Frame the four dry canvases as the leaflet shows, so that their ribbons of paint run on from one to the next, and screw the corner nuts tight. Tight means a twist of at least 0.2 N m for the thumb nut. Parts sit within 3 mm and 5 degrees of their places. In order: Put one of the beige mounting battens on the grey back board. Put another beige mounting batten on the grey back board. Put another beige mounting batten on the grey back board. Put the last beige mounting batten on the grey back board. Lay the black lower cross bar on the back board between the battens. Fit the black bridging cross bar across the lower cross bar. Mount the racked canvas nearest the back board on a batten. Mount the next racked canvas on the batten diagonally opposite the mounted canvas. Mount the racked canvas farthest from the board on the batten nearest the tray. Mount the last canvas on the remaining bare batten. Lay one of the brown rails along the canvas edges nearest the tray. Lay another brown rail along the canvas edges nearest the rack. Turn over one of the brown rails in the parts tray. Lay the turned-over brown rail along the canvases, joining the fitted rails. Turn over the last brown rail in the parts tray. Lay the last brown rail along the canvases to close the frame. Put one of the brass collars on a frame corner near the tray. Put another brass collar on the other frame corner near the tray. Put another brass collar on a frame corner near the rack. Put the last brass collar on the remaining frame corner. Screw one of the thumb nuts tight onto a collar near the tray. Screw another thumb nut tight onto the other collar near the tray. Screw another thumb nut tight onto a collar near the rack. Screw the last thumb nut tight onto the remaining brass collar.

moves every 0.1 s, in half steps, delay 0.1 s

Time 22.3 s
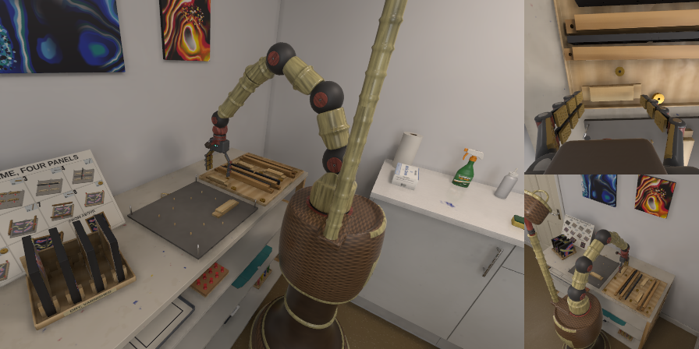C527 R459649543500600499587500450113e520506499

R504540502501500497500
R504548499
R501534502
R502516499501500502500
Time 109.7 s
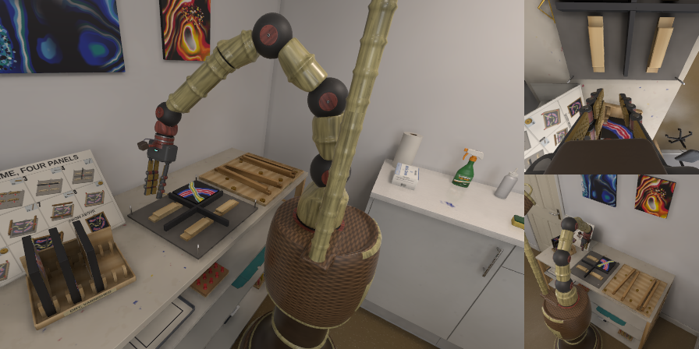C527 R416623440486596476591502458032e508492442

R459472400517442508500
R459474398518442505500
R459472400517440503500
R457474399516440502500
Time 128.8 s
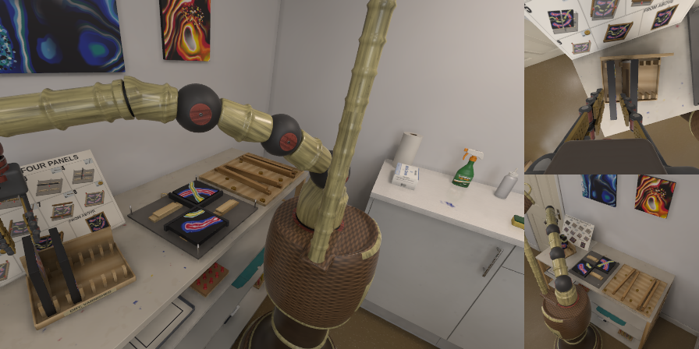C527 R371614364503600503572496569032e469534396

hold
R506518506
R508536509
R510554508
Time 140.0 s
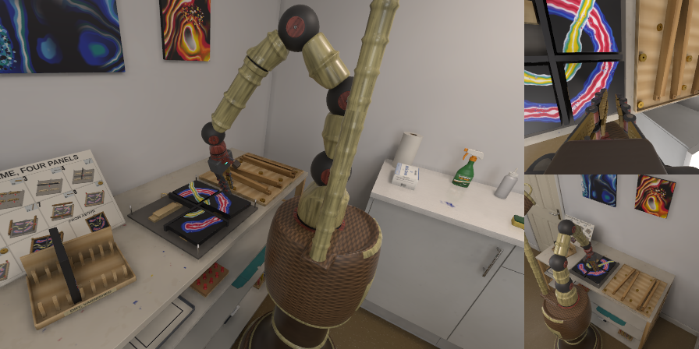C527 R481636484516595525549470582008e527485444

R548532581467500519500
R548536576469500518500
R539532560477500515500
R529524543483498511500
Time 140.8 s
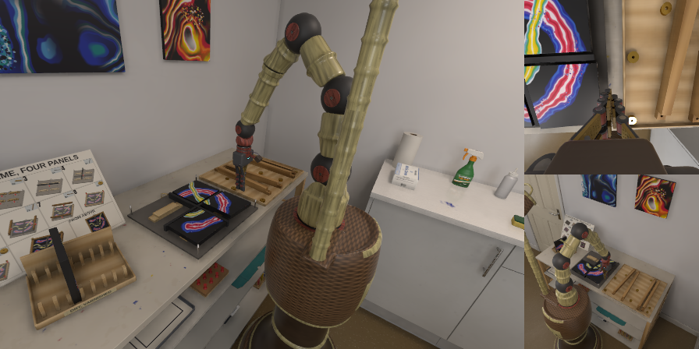C527 R492645501501600500551500586000e531487463

R502498499500500500500
hold
hold
R500516493
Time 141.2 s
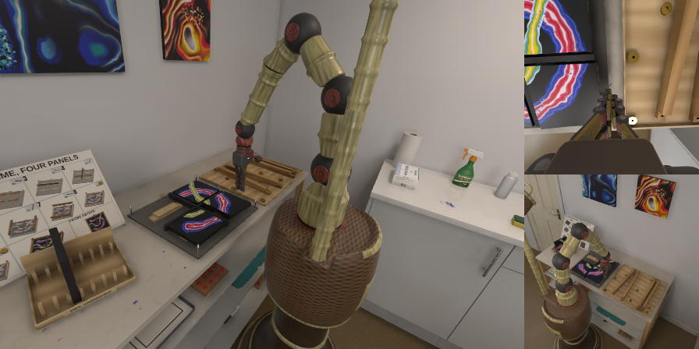C527 R491645501501600500552500586000e531487463

R498536487
R500550488
R498548494498500501500
R498532489
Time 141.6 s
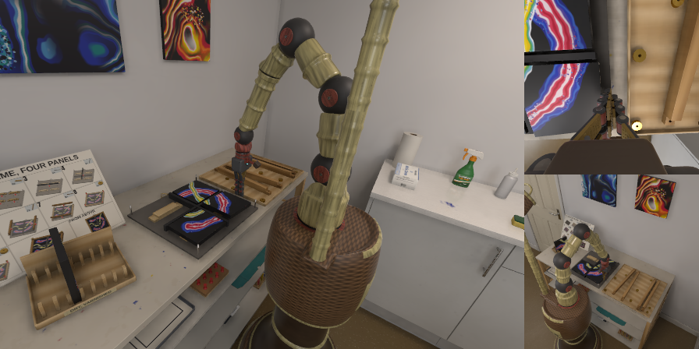C527 R491654500501600499551500586000e525492467

R495514484
R493500483
R497496488
R501490497
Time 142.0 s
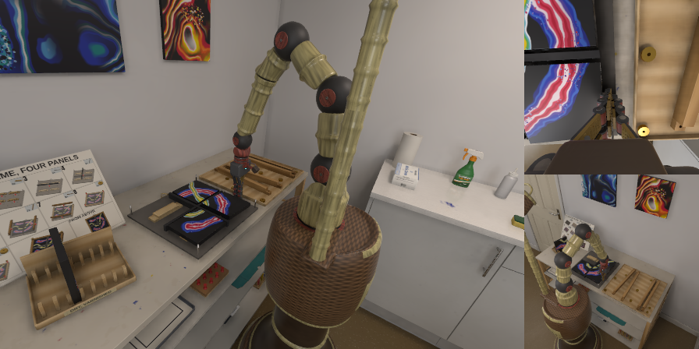C527 R490656497501600499552500586000e524493467

R504482507
R507468507
R505456504
R504454502
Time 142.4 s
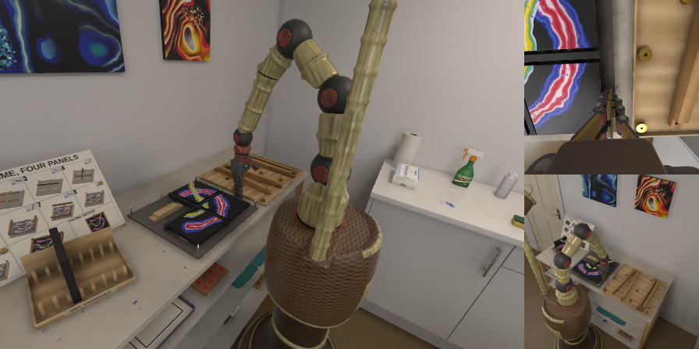C527 R490652498501600499551501586000e526491466

R503462501
R503478501
hold
hold
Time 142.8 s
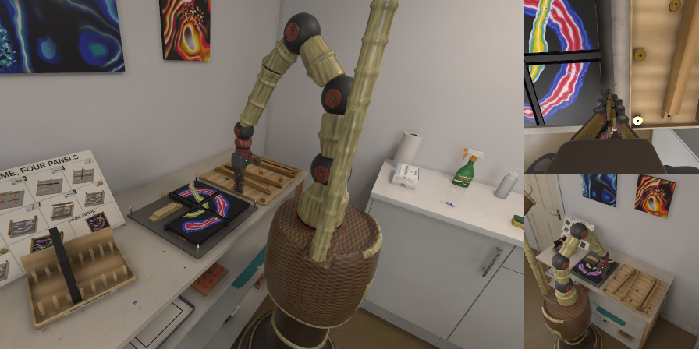C527 R490646498501600499551500586000e530487462

hold
hold
R485492481500500500532
R466486460500502500500
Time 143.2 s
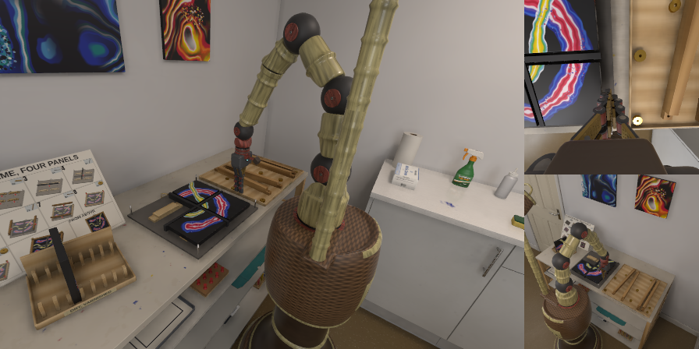C527 R490646498501600499552500586000e530487462

R446478435
R434474421500504500500
R430474415500506500500
R429474413500506500500
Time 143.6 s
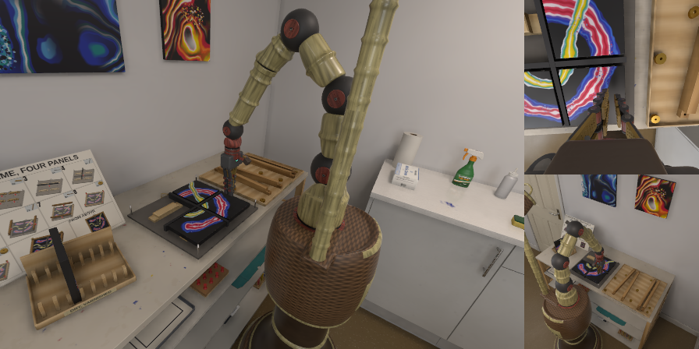C527 R477642483501600500554499584020e526486453

R429474413498504501500
R427472414498504501500
R430474415497506502500
R428474416497506502500
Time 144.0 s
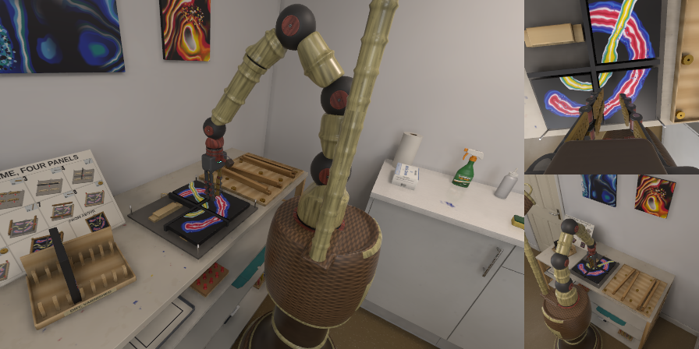C527 R464637469502600501556498583032e523485446

R430474415497506499500
R427472414498504501500
R429472413498504501500
R430472415497506502500
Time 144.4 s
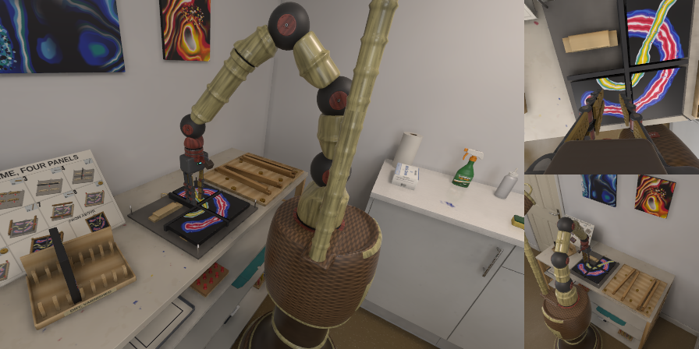C527 R447632449502600501559498580032e517486437

R430472415
R428472416498506501500
R428474416
R428474416498506501500
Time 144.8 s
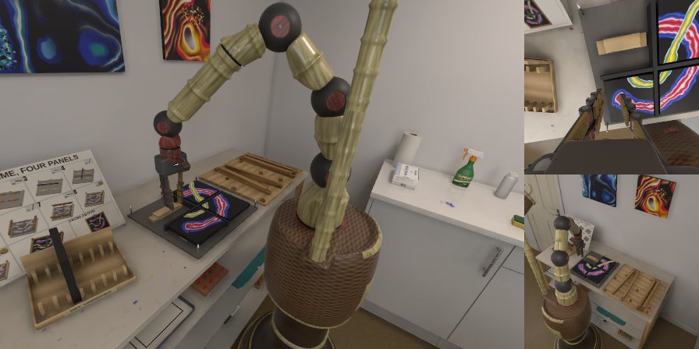C527 R432627433502600501562498578032e510488430

R431474416
R431472416498506501500
R431472416
R431472416498506501500
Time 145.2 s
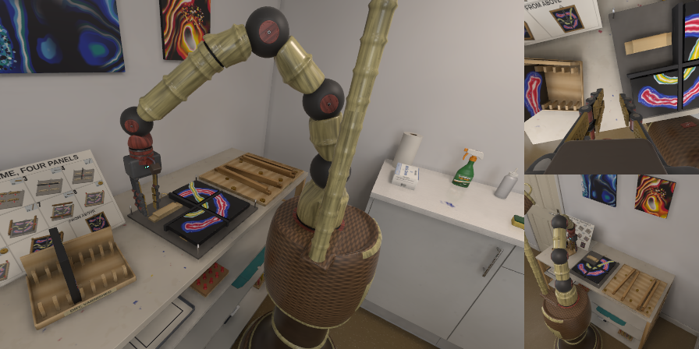C527 R418622416502600501565497576032e502492423

R429472417
R429472417498506501500
R431472416
R431472416500506500500
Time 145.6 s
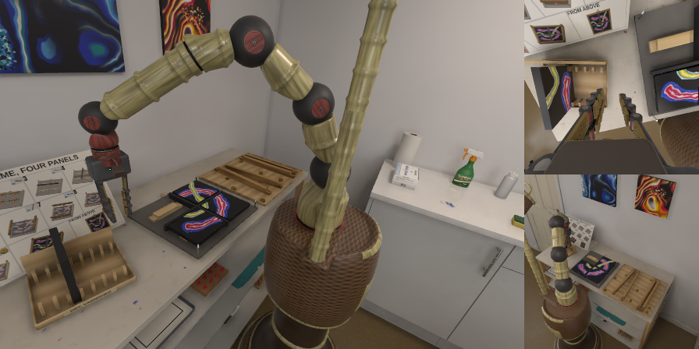C527 R405618401503600501568497574032e495497418

R431472416
R431472416498504501500
R433474420499504503500
R439476425499506503500
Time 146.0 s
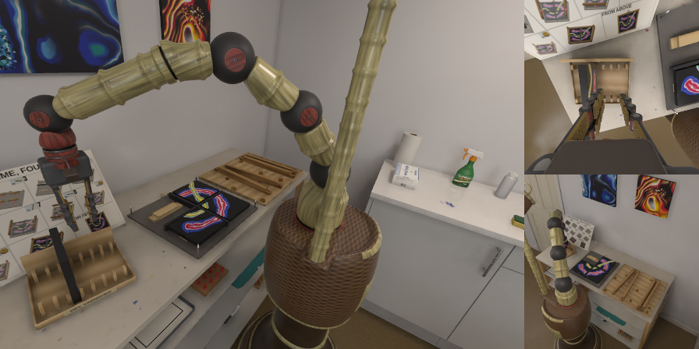C527 R388613382503600502570497571032e483509407

R455492446
R474508467498502501500
R491512489
R501502497
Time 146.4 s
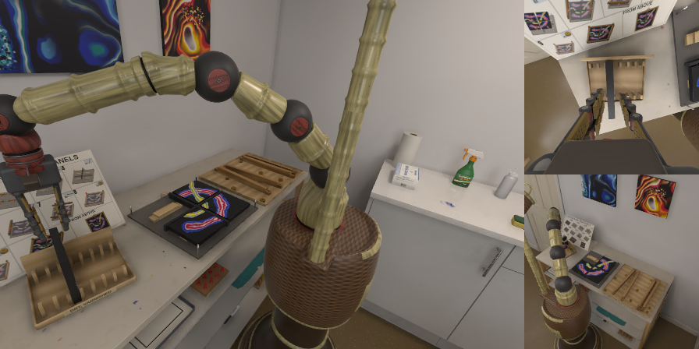C527 R381614374503600502571496570032e477518403

hold
hold
hold
hold
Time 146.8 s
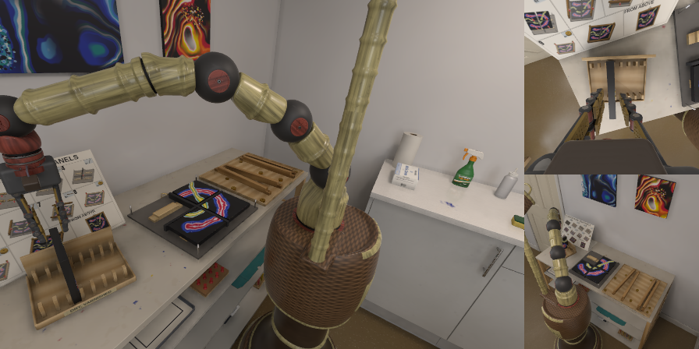C527 R381613374503600501571497570032e478517403

R504518502
R505540504
R507560503
R504562502
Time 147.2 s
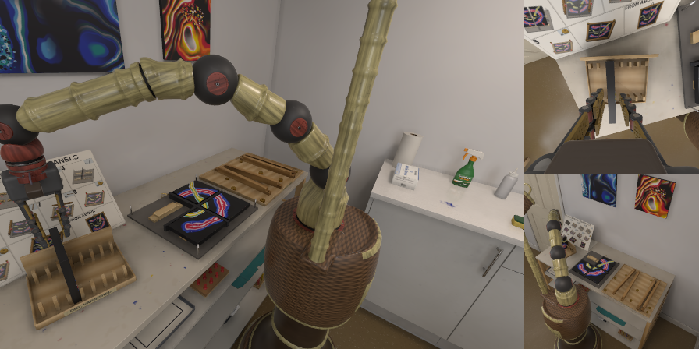C527 R381619374503600501571497570032e477519403

R504552499
R506538501
R504516499
hold
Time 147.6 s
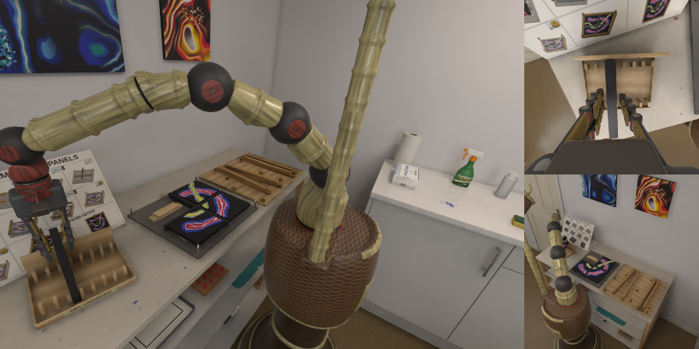C527 R381630374503600501571497570032e475523402

hold
R503494501500500500477
hold
hold
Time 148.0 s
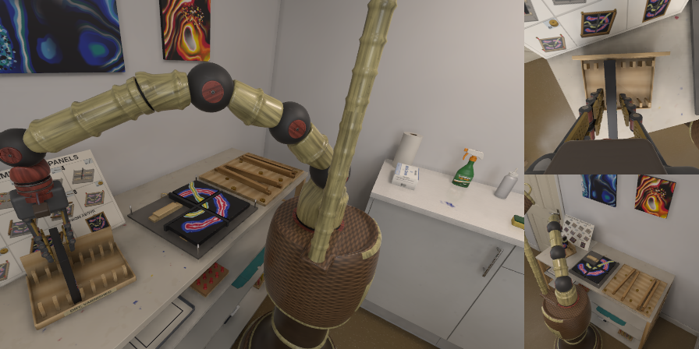C527 R381630374503600501571497570032e475523402

hold
R504496502
hold
hold
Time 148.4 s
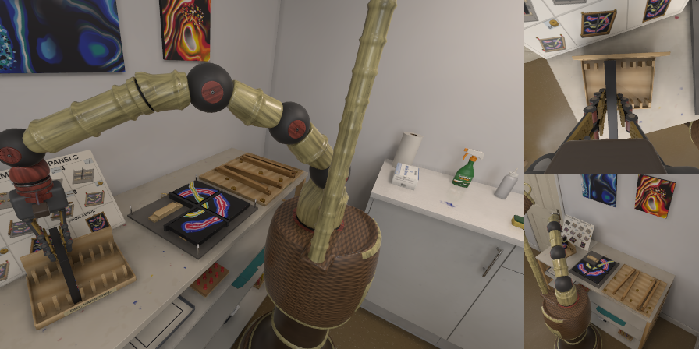C527 R381630374503600501571497570018e475523402

hold
hold
hold
hold
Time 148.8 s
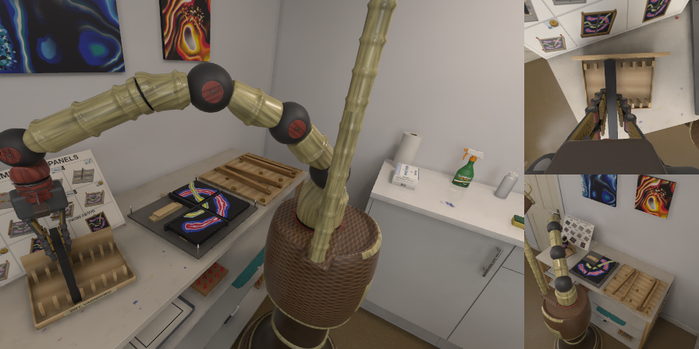C527 R381630374503600501571497570017e475523402

hold
hold
hold
R506494501
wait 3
R503474501
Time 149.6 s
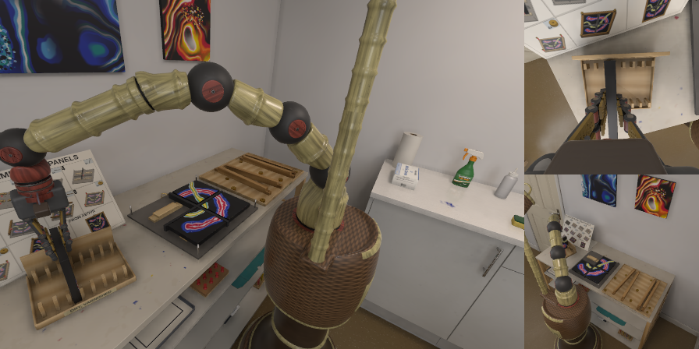C527 R381630374503600501571497570017e475523402

R503452501
R504422502
R506408501
R506400501
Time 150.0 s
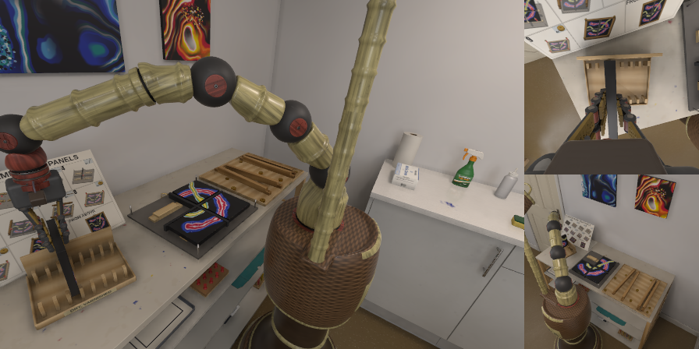C527 R381617374502600501571497570017e478518403

R504410499
R503428501
R503448501
R504474502
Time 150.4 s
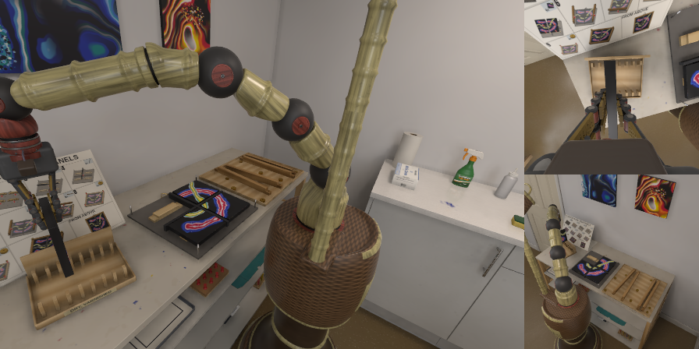C527 R381604374503600501571497570017e479514403

hold
hold
R503494501
hold
B500496500
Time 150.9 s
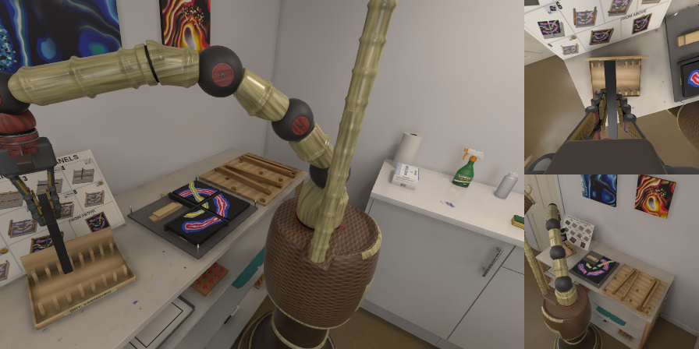C527 R381602374503600501571497570017e480514403

B499485500
B498468500
B497453501
B497445501
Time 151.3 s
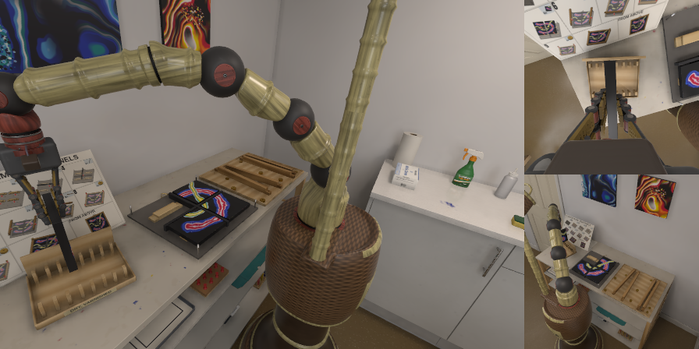C527 R384603377503600502571496570017e483513408

B497444501
B498449500
B498460500
B499477500
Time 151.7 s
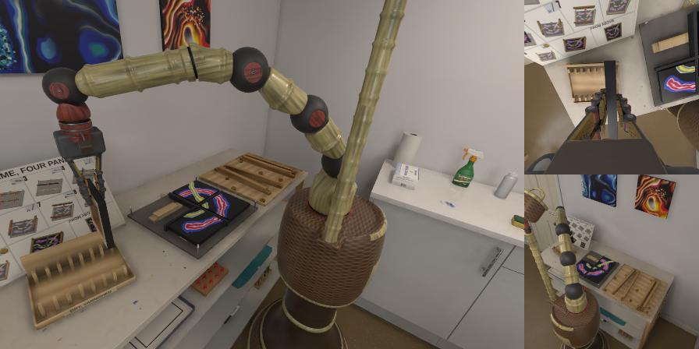C527 R398601399503600501571498570017e496515429

R500500493
R503498493501500502500
R504498499
hold
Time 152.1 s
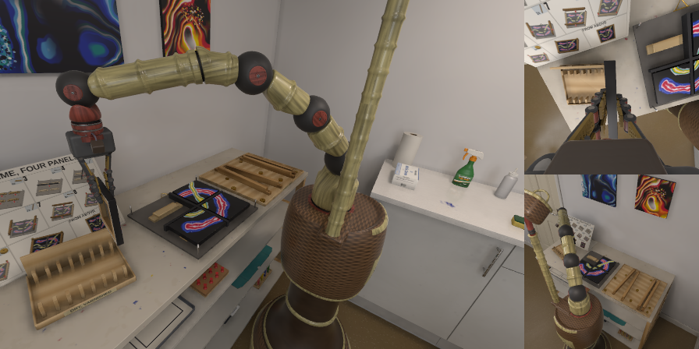C527 R399603400503600502571497570017e498515430

hold
R507490507
hold
hold
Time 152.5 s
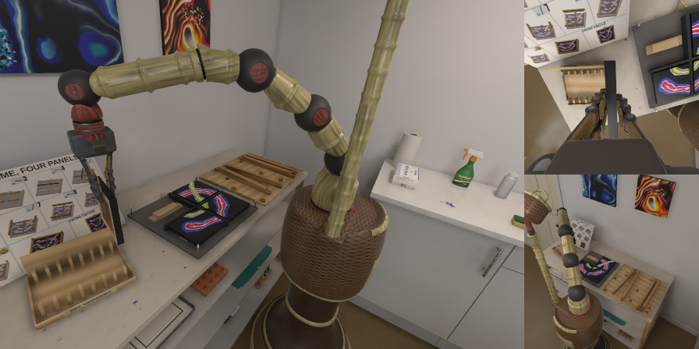C527 R400602401502600501571498570017e498513431

R504472502
R507450510501498502500
R510450522502486506500
R514476536505470508500
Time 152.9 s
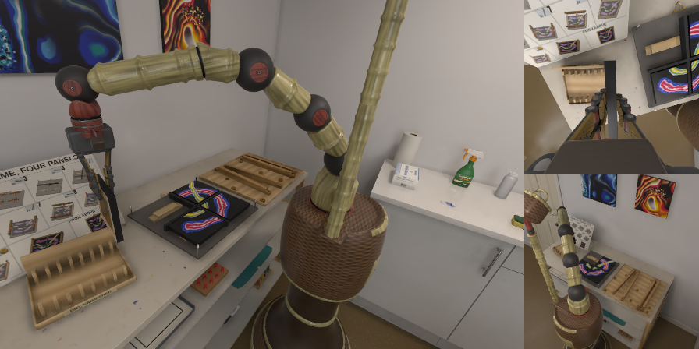C527 R399598401502600502571498570017e499512431

R514496551510458512500
R515502560513450513500
R518510567514446515500
R519510569517444515500
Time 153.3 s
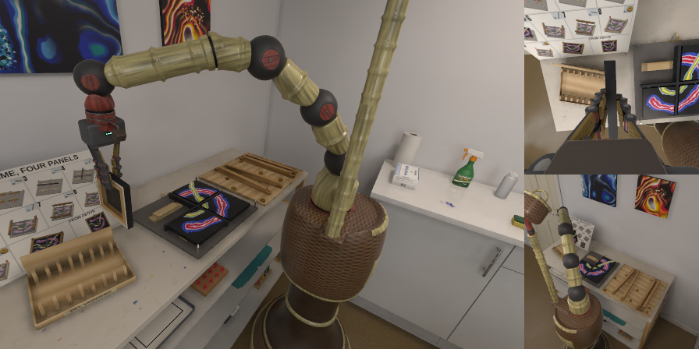C527 R402596412492599507546497589017e509502436

R520512571519444514500
R520514568522444512500
R519520569524444511500
R518524567525446510500
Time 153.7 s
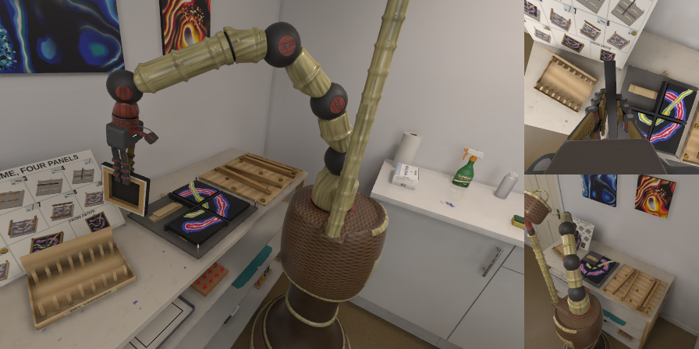C527 R406600426479597514510488599017e517494441

R519526569527446509500
R519528569529448507500
R519532569532448508500
R519536569533450507500
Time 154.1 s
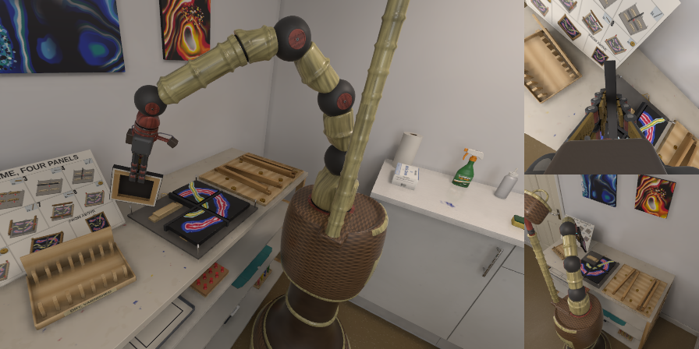C527 R409606439466592521474470592017e523491444

R519540569535450506500
R517542570534452504500
R518544567535454503500
R518540565535458503500
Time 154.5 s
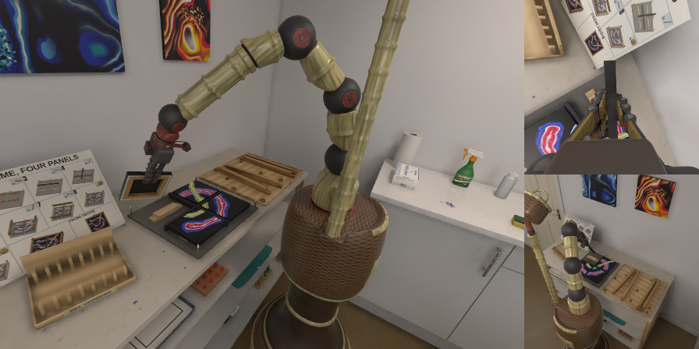C527 R411614451456586527450452572017e525491447

R516536554533464503500
R513530542525472502500
R509530528517482501500
R505528516508490502500
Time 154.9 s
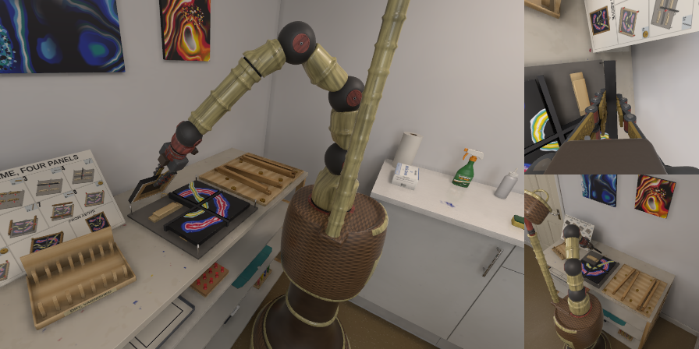C527 R414622462447579531435439545017e526495450

R504516507
R504504502501500502500
hold
hold
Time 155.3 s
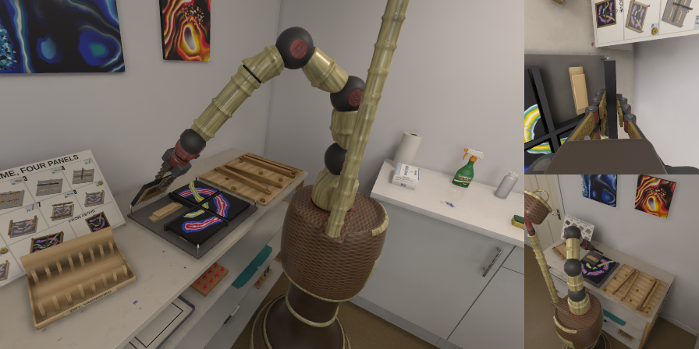C527 R414627464445577532434437540017e525497450

hold
R504516507503500501500
R508534512504500502514
R508544509504500502504
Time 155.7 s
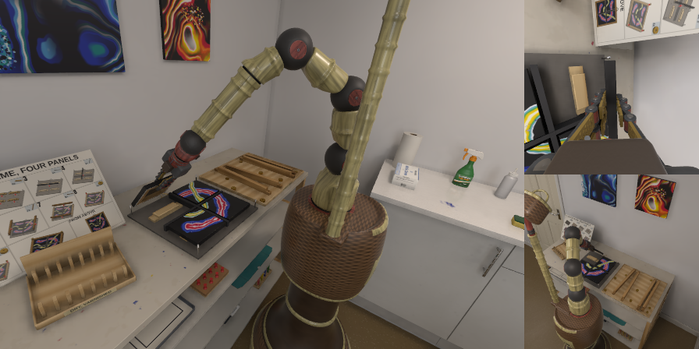C527 R415630465446577533434436539017e524500450

R508532502501500502506
R516524492
R527522487498500501510
R532524484
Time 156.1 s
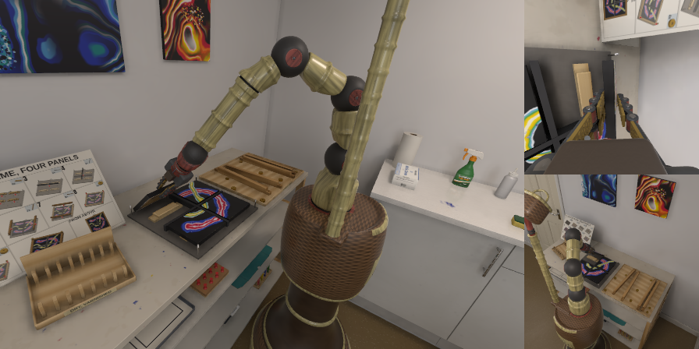C527 R416636464445577534434436539025e523503450

R531526485
R526530485
R525532486500500500504
R524534489
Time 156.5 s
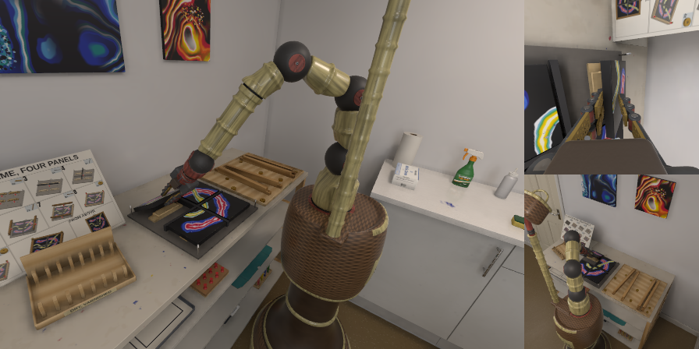C527 R422643461445576534434435539032e524507448

R524532489
R521532491
R517532494500500500507
R512524497
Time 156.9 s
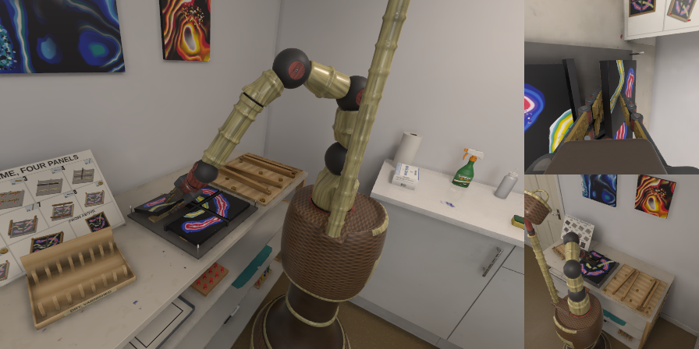C527 R425649459445576534434435539035e524511447

hold
R505490497
R512484497
R514480493
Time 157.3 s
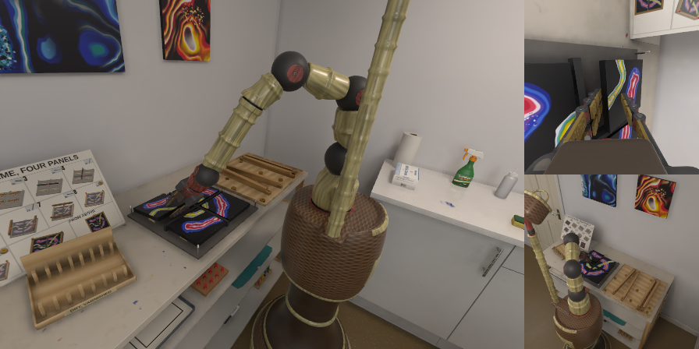C527 R427651458445576534434435539040e524513446

R516476495
R516466492
R514452493
R514448493
